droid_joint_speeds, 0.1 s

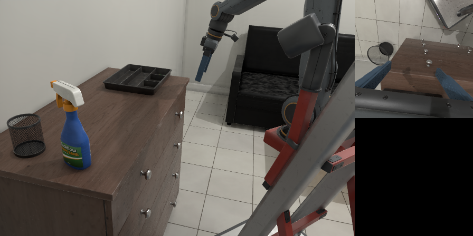R joints -5 2 117 10 51 -45, 590 79 226, 17 16 -97, -69 72 -1, 128. Torso joints 430. Camera -404 830 628, 75 -48 -45, -52 -85 5

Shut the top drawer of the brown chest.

[-0.01, 0.00, -0.02, -0.05, 0.04, 0.05, 0.00, 0.000]
